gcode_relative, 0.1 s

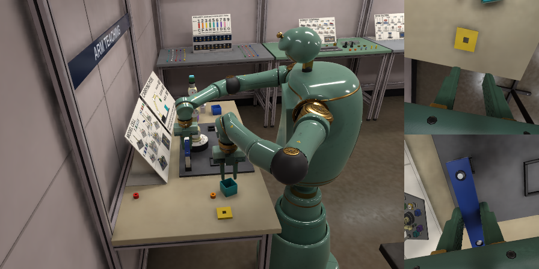R 561 -15 963, 0 1 -100, -98 -22 -1, 23. L 332 305 1049, -1 0 -100, -98 -21 1, 33. Base. Camera 258 1178 1727, 16 -85 -50, -99 -16 -5

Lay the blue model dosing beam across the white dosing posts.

T1 G91 G1 X0.3 Y0.0 Z1.2 A0.1 B0.4 C0.0 S37.5
